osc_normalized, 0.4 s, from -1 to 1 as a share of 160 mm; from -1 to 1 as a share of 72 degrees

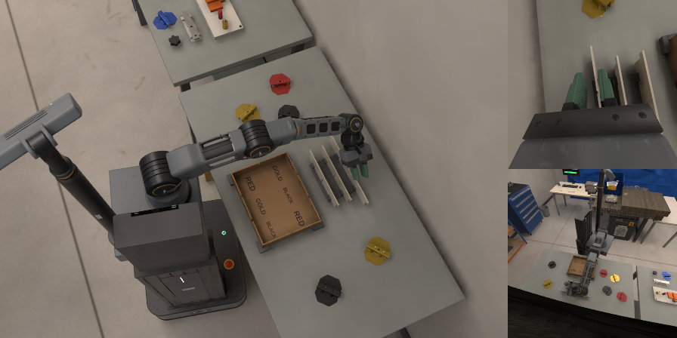R 2 -660 103, -75 -15 -64, -19 98 0, 22. Base. Camera -542 -162 1613, 38 -8 -92, -18 -98 2

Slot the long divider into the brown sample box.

[0.038, 0.012, -0.011, -0.005, 0.003, 0.006, 0.54, 0.000, 0.000, 0.000]
